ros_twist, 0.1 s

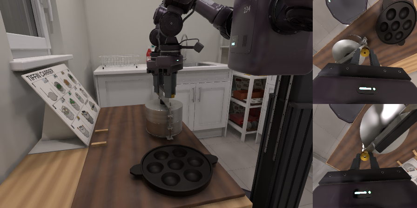R 421 -88 944, 0 0 -100, 51 86 0, 27. L 385 85 970, -1 0 -100, 47 88 0, 27. Base. Camera 428 645 1115, 1 -95 -31, -100 0 -2

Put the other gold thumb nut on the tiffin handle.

right_twist: {linear: {x: 0.000, y: 0.000, z: 0.000}, angular: {x: 0.00, y: 0.00, z: 0.00}}
right_gripper: {position: 0.021}
left_twist: {linear: {x: 0.002, y: -0.004, z: -0.046}, angular: {x: 0.00, y: 0.00, z: 0.00}}
left_gripper: {position: 0.022}
cmd_vel: {linear: {x: 0.000, y: 0.000}, angular: {z: 0.00}}
